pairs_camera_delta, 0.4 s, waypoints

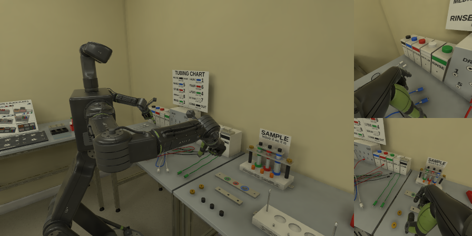R 119 151 808, -27 76 59, 78 -18 59, 17, tips 17 25 106, 17 69 108, 7 44 74, -10 41 66, -21 39 60. L -192 21 1573, 42 82 39, 31 27 -91, 72, tips 15 12 123, 15 -106 124, 6 -44 75, -10 -40 66, -22 -39 60. Base. Camera 1445, -1 -96 -28

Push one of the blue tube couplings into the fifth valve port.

R: position x=+0 y=+0 z=+0 grip=+1 thumb thumb_x=+0 thumb_y=+0 thumb_z=+1 index index_x=+0 index_y=+1 index_z=-1 middle middle_x=+0 middle_y=+0 middle_z=+0 ring ring_x=+0 ring_y=+0 ring_z=-1 little little_x=+0 little_y=+0 little_z=+0 | L: position x=-3 y=+10 z=+2 grip=-13 thumb thumb_x=+0 thumb_y=-10 thumb_z=+1 index index_x=+0 index_y=+10 index_z=+1 middle middle_x=+0 middle_y=+0 middle_z=+0 ring ring_x=+0 ring_y=+0 ring_z=+0 little little_x=+0 little_y=+0 little_z=+0 | base forward=+0 left=+0 turn_left=+0.0
